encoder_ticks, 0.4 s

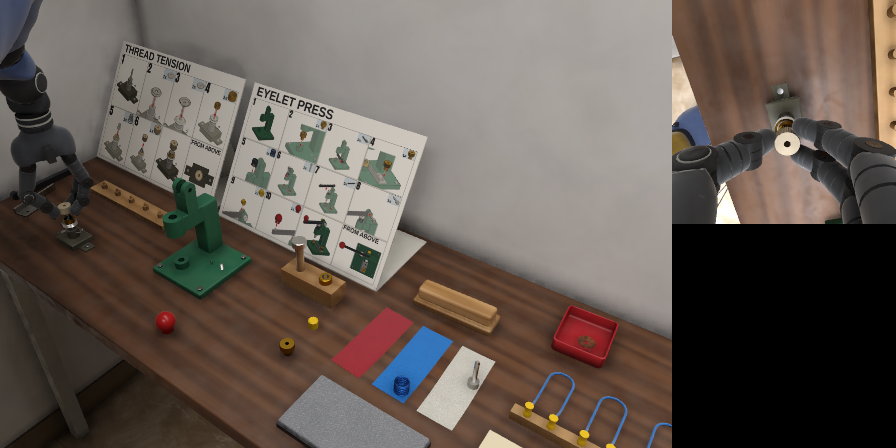R joints 126 -18 -123 104 -39 23 -134, 534 307 91, 0 0 -100, 97 -23 0, 13, tips 0 -19 176, 15 17 178, -15 18 178. Torso joints 634. Base. Camera 103 -750 763, 63 51 -58, 63 -78 0
3481,1842,650,3235,1603,2310,525,13,0,-19,176,15,17,178,-15,18,178,634,0,0,2048

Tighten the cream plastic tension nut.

3417,1874,711,3224,1492,2277,988,0,0,-9,172,15,9,174,-15,9,174,634,0,0,2048
